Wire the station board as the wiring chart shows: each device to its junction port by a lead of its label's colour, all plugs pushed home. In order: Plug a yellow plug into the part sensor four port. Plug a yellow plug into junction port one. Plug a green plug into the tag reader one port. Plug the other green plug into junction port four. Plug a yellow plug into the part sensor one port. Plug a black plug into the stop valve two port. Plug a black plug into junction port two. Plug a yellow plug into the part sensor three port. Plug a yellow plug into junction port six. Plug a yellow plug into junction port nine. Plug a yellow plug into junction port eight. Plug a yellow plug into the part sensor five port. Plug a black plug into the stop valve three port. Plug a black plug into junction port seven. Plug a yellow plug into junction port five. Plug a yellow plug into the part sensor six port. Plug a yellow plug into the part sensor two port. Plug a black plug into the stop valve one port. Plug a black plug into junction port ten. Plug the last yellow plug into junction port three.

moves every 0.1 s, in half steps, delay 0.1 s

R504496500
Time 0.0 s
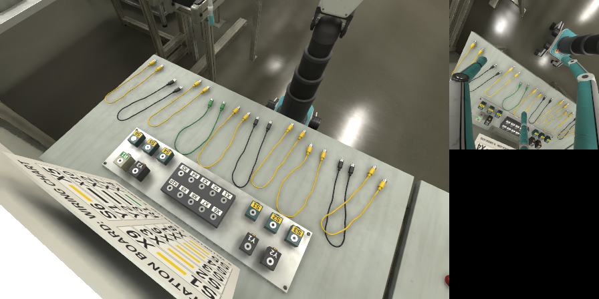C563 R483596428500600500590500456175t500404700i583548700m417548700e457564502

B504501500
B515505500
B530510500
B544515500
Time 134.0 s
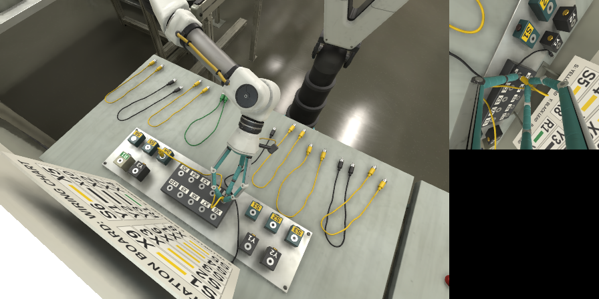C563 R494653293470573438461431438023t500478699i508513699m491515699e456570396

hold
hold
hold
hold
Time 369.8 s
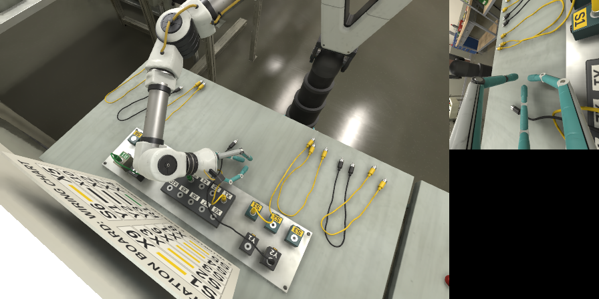C563 R510662322573562529442579478022t500478699i513508700m487508699e465595388

hold
hold
hold
hold
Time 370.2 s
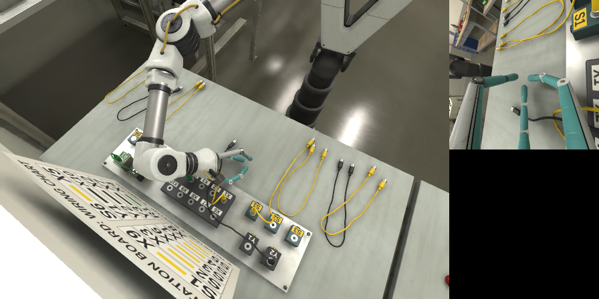C563 R510662322573562529442579478022t500478699i513508700m487508699e465595388

hold
hold
hold
hold
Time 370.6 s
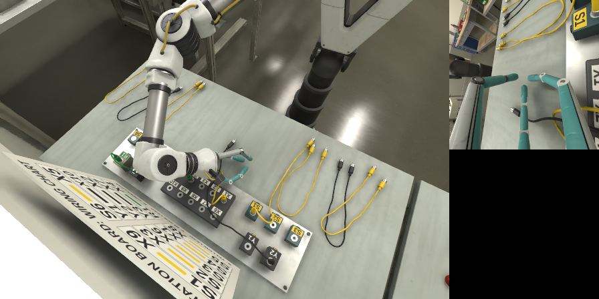C563 R510662322573562529442579478022t500478699i513508700m487508699e465595388

hold
hold
hold
hold
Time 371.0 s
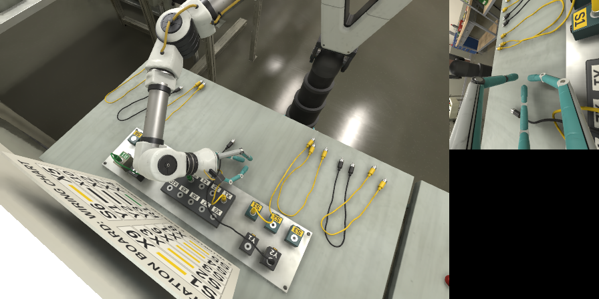C563 R510662322573562529442579478022t500478699i513508700m487508699e465595388

hold
hold
hold
hold
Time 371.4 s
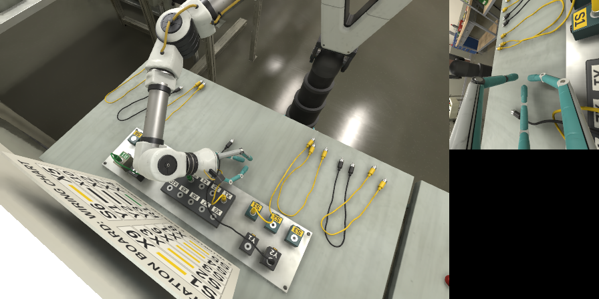C563 R510662322573562529442579478022t500478699i513508700m487508699e465595388

hold
hold
hold
hold
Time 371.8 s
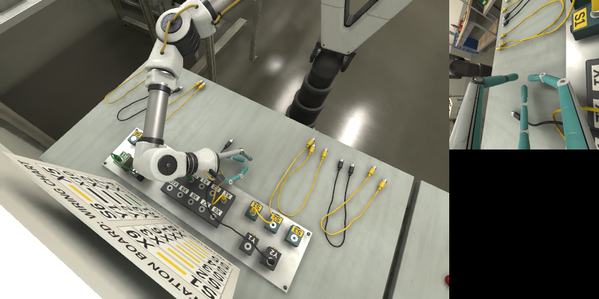C563 R510662322573562529442579478022t500478699i513508700m487508699e465595388

hold
hold
hold
hold
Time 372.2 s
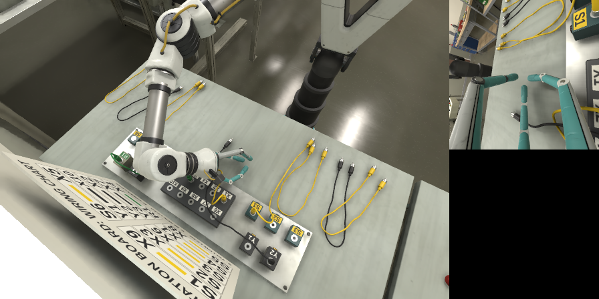C563 R510662322573562529442579478022t500478699i513508700m487508699e465595388

hold
hold
hold
hold
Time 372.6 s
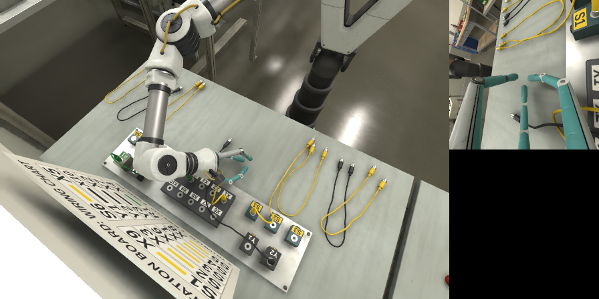C563 R510662322573562529442579478022t500478699i513508700m487508699e465595388

hold
hold
hold
hold
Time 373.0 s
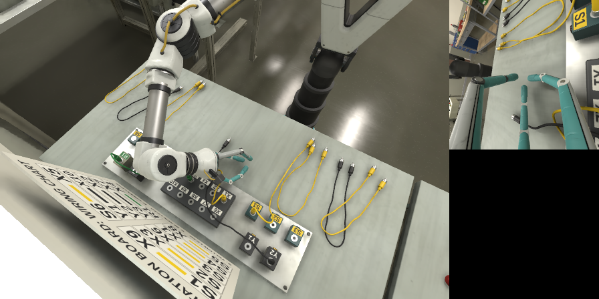C563 R510662322573562529442579478022t500478699i513508700m487508699e465595388

hold
hold
hold
hold
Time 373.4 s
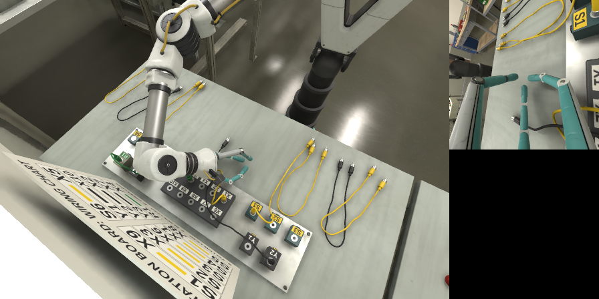C563 R510662322573562529442579478022t500478699i513508700m487508699e465595388

hold
hold
hold
hold
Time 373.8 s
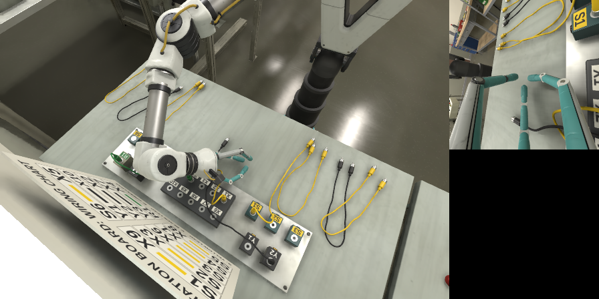C563 R510662322573562529442579478022t500478699i513508700m487508699e465595388

hold
hold
hold
hold
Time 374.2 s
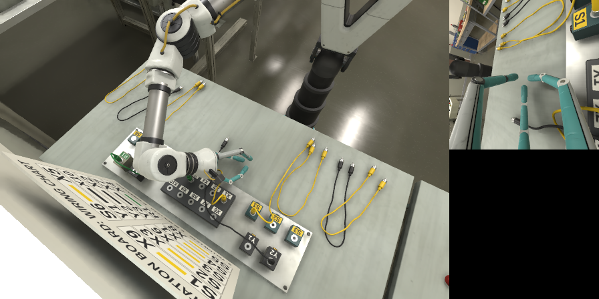C563 R510662322573562529442579478022t500478699i513508700m487508699e465595388

hold
hold
hold
hold
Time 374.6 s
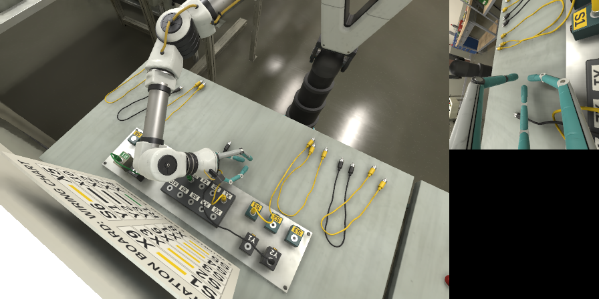C563 R510662322573562529442579478022t500478699i513508700m487508699e465595388

hold
hold
R498496502500494500500
R493494505500488500500
R485490509500476500500
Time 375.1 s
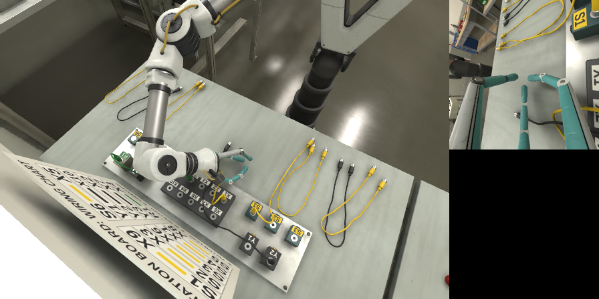C563 R509662322573562530443579477022t500478699i513508700m487508699e465595387

R479490512500468500500
R472490515500460500500
R470494515500458500500
R470496515500458500500
